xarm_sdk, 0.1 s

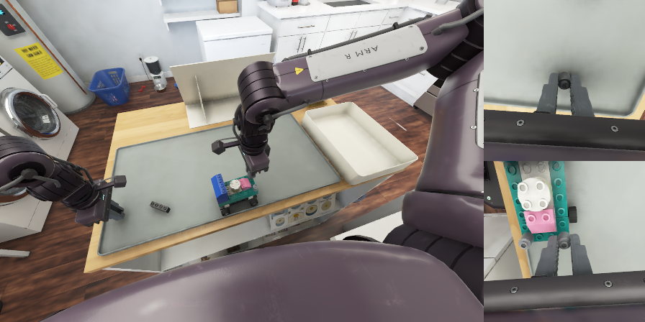R 383 -98 109, 0 0 -100, 99 14 0, 14. L 369 333 27, 0 0 -100, -99 -13 0, 14. Base. Head -12 54. Camera 127 -14 539, 57 -12 -81, -21 -98 0
right.set_servo_cartesian([383.0, -97.9, 108.9, -179.9, 0.1, 98.0])
right.set_gripper_position(110)
left.set_servo_cartesian([369.0, 332.9, 27.5, 179.8, -0.1, -82.3])
left.set_gripper_position(110)
base.move(0.0, 0.0, 0.0)
head.move(-12.1, 54.0)

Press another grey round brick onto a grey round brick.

right.set_servo_cartesian([382.1, -97.1, 108.4, -180.0, 0.1, 98.0])
right.set_gripper_position(2)
left.set_servo_cartesian([368.3, 332.9, 28.0, 180.0, -0.1, -82.4])
left.set_gripper_position(3)
